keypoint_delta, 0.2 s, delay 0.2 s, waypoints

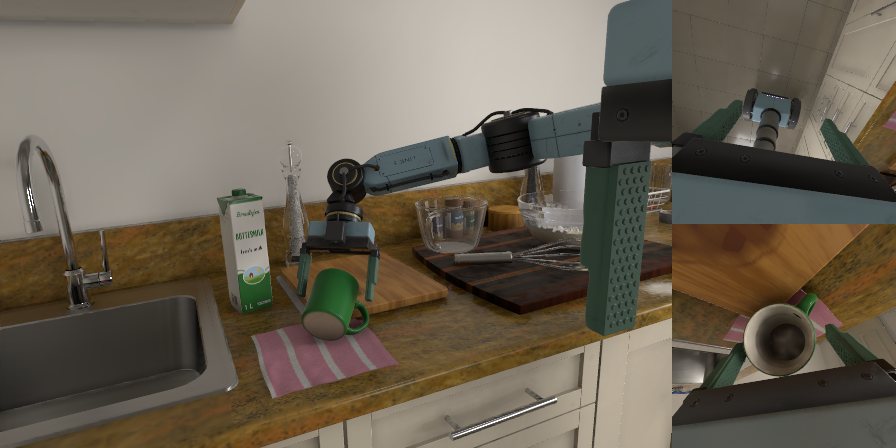R -19 276 690, -17 82 -54, 96 1 -29, 110. L 140 85 123, 0 100 0, -36 0 93, 110. Camera 343, -1 22 97, 100 6 0

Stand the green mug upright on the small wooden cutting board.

R495521486 L500500500
